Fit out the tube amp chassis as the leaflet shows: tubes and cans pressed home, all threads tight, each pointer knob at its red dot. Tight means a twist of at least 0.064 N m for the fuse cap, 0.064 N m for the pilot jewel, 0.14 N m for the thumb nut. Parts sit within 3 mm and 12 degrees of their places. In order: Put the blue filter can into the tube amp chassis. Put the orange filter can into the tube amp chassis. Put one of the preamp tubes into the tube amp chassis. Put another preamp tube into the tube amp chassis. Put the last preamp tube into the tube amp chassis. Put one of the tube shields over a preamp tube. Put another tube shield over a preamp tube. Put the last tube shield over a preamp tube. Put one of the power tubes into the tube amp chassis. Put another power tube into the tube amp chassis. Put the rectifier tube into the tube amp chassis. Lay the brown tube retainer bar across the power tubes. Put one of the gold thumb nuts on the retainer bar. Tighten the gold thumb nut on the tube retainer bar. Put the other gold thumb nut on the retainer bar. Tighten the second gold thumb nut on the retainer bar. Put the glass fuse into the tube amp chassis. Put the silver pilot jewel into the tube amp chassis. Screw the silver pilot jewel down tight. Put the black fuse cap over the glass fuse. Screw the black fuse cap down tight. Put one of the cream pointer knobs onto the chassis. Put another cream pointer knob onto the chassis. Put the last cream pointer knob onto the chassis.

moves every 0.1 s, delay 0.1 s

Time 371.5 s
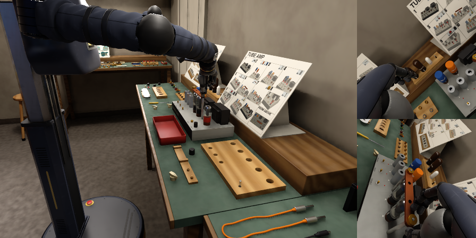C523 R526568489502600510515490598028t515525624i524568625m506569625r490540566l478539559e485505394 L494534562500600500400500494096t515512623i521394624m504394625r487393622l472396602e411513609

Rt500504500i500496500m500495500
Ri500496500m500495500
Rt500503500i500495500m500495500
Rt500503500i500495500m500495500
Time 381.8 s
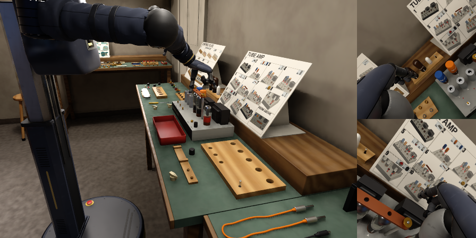C523 R526563489510599502597490523070t515489624i517605624m506544577r490540567l479539560e487502403 L494534562500600500400500494096t515512623i521394624m504394625r487393622l472396602e411514609

hold
hold
hold
R503505480500504500500t500503501i500496501e497499485
R507511459500508501500i500492502e494499473
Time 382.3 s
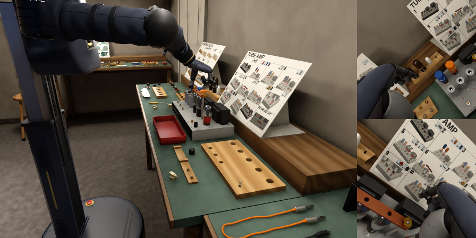C523 R526563489510599502597490523072t515488623i515606624m506544574r490540567l479539560e487502403 L494534562500600500400500494096t515512623i521394624m504394625r487393622l472396602e411514609

R509514447500510502500t500504501
R509515445500510502500t500508501i500492501
R509516445499510502500t500506500
R509515446499510502500t500508500i500495500e485503467
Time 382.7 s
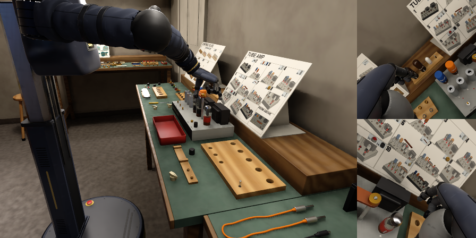C523 R530569466508600501599492509059t515495625i515596626m506544574r490540567l479539560e484503389 L494534562500600500400500494096t515512623i521394624m504394625r487393622l472396602e412514609

R509515446500510501500t500509500i500496500e484501469
R510515445500510501500i500492500e483500470
R509515445500510502500t500501500i500499500
R509515445500511502500t500507500i500492500m500500499r500501498l500500499
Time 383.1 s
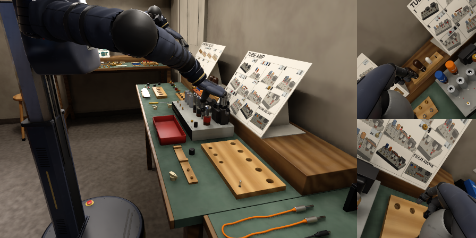C523 R534576443506600500600494494047t515504625i515588626m506544574r490540567l479539560e477504375 L494534562500600500400500494096t515512623i521394624m504394625r487393622l472396602e411513609

R509516446500511501500t500502500i500498500m501500500r500501500l500501500
R510515446500510501500t500510500i500489500l500500501e483502479
R510515446500510501500t500510500i500489500m500500501l500500501e484499481
R510514446500510501500t500510500i500489500e485501484
